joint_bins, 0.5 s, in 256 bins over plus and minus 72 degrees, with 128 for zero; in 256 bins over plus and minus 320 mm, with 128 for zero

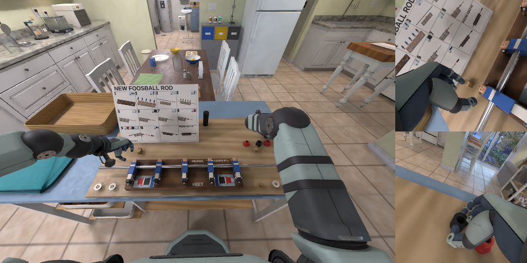R joints 110 2 -3 69 42 -18 89, 621 -411 844, 43 -12 -90, -26 -97 0, 14, tips 14 20 90, 14 55 91, 5 37 58, -8 34 53. L joints 162 60 13 127 35 1 -56, 446 286 937, -1 0 -100, -94 35 1, 22, tips 13 -15 104, 13 -63 105, 5 -36 62, -9 -34 55. Torso joints 679. Base. Camera 134 0 1412, 68 -2 -74, -2 -100 0

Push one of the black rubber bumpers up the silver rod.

153 153 132 148 113 121 118 0 128 127 129 128 129 129 128 128 127 128 128 127 128 128 128 128 128 128 128 68 128 128 128 128 128 128 128 128 128 128 128 128 128 128 128 128
